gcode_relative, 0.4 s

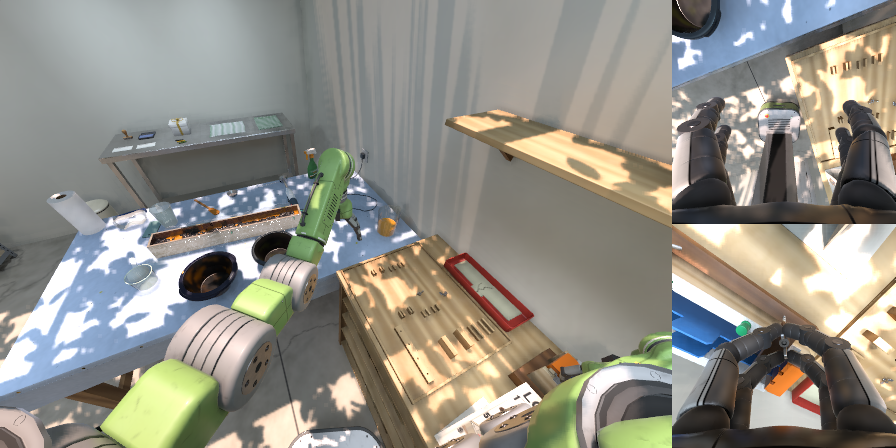R 197 -597 150, 0 0 -100, 56 83 0, 0, tips 19 -8 145, 18 5 144, -18 9 146, -18 -6 145. L 635 -38 293, 0 0 -100, 0 -100 0, 126, tips 18 74 147, 18 -74 147, -18 -74 147, -18 74 147. Base. Camera 116 -7 829, 73 -4 -68, -6 -100 0

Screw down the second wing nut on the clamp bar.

T1 G91 G1 X0.0 Y0.0 Z0.0 A0.0 B0.0 C-20.5 S0.0
